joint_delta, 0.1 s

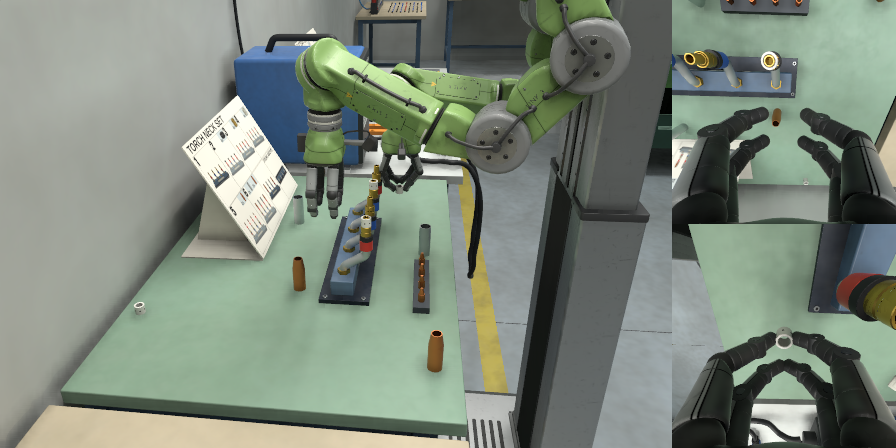R joints -2 -41 23 117 129 121 135, 263 -230 98, 1 -16 -99, 100 7 0, 13, tips 18 -14 146, 18 15 146, -18 5 147, -18 -6 147. L joints -13 -33 60 88 118 149 41, 389 130 201, 2 0 -100, 0 100 0, 34, tips 18 25 147, 18 -25 147, -18 -25 147, -18 25 146. Torso joints 847. Base. Camera 230 1089 652, 13 -88 -45, -99 -13 -3

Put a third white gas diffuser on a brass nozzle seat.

R496476554524440593438487t500510496i500486494m500482491r500517491 L529566464479528459503501t500501500i500500500m500500500r500500501 B500500500
